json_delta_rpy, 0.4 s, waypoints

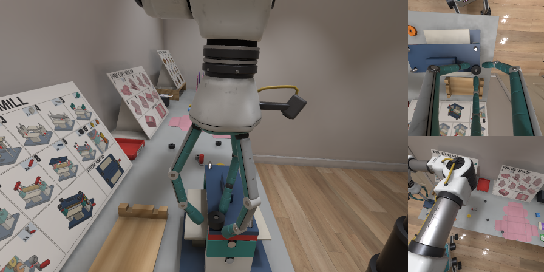R 521 -86 137, 0 0 -100, 77 64 0, 36, tips 0 -24 199, 21 12 200, -21 12 200. Base. Camera 633 127 364, -34 -86 -38, -93 35 5

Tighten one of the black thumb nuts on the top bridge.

{"arm": {"position": {"x": 0.2, "y": 0.3, "z": 0.3}, "rotation": {"roll": 0.0, "pitch": 0.1, "yaw": 0.1}, "grip": 0.15, "thumb": {"thumb_x": 0.0, "thumb_y": 4.0, "thumb_z": 0.0}, "index": {"index_x": -5.0, "index_y": -3.0, "index_z": 0.0}, "middle": {"middle_x": 4.0, "middle_y": -3.0, "middle_z": 0.0}}, "base": {"forward": -0.1, "left": 0.2, "turn_left": 0.0}}
